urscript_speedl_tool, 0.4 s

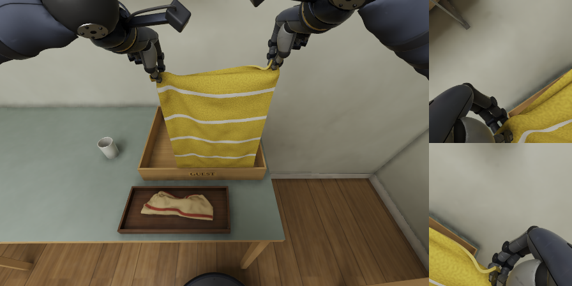R 136 189 399, 0 98 21, 0 -21 98, 0, tips 19 44 123, 25 55 125, 7 51 123, -10 43 56, -22 42 51. L -133 217 397, 0 98 21, 1 21 -98, 1, tips 19 -41 123, 23 -59 126, 5 -56 124, -10 -43 56, -22 -42 51. Base. Head 0 49. Camera 677, 0 75 66, 100 0 0

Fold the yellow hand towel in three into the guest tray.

speedl(in_tool([0.001, -0.011, 0.003, 0.00, 0.00, 0.00]), a=5) # right
rq_move(255) # right
set_thumb([0.000, 0.000, 0.000]) # right
set_index([0.000, 0.000, 0.000]) # right
set_middle([0.000, 0.000, 0.000]) # right
set_ring([0.000, 0.000, 0.000]) # right
set_little([0.000, 0.000, 0.000]) # right
speedl(in_tool([0.001, 0.010, 0.001, 0.00, 0.00, 0.00]), a=5) # left
rq_move(254) # left
set_thumb([0.000, 0.000, 0.000]) # left
set_index([0.000, 0.000, 0.000]) # left
set_middle([0.000, 0.000, 0.000]) # left
set_ring([0.000, 0.000, 0.000]) # left
set_little([0.000, 0.000, 0.000]) # left
set_base([0.000, 0.000, 0.000])
set_head([0.00, 0.00])
